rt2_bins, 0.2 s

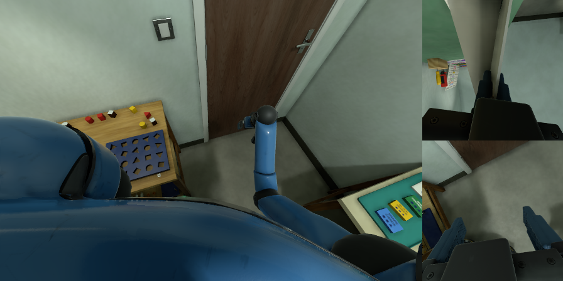R 565 -65 910, 41 12 -90, 29 -96 0, 94. L -101 977 957, -59 65 -48, -80 -51 31, 7. Base. Camera 94 18 1517, 48 13 -87, 25 -97 0

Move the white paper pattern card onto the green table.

0 128 128 128 128 128 128 0 128 128 119 128 128 128 255 128 128 128
